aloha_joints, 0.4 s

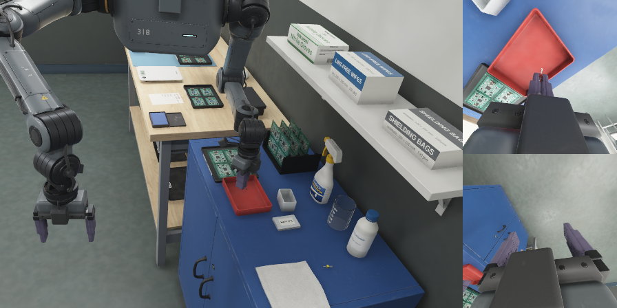R joints 88 27 -113 70 -67 6 135, 575 -222 167, 0 0 -100, 0 -100 0, 94. L joints -29 -2 3 125 0 -96 43, 265 255 71, 0 -1 -100, 72 -70 0, 6. Torso joints 642. Base. Camera 1258 -21 900, -80 18 -57, 13 98 13
[-0.502, -0.034, 0.046, 2.181, -0.008, -1.681, 0.749, 0.06, 1.532, 0.463, -1.964, 1.222, -1.172, 0.105, 2.358, 1.00, 0.642, 0.000, 0.000, 0.000]

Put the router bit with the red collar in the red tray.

[-0.545, -0.074, 0.122, 2.154, 0.017, -1.604, 0.712, 0.00, 1.532, 0.463, -1.965, 1.222, -1.172, 0.105, 2.358, 1.00, 0.642, 0.000, 0.000, 0.000]
